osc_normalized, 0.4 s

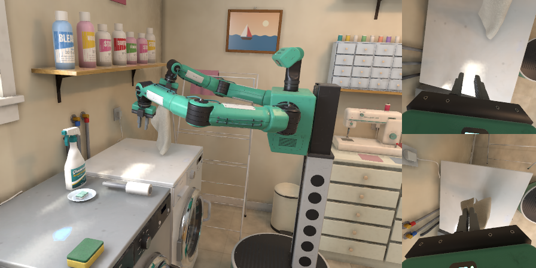R 769 -79 309, 30 -1 -95, -90 -34 -28, 4. L 773 211 218, 19 -24 -95, -98 -2 -19, 26. Camera 148 1584 603, 22 -94 -27, -97 -24 4

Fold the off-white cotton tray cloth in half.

[-0.146, 0.097, 0.273, -0.120, -0.065, 0.394, 0.89, -0.113, 0.003, -0.124, -0.291, 0.076, -0.035, 0.27]
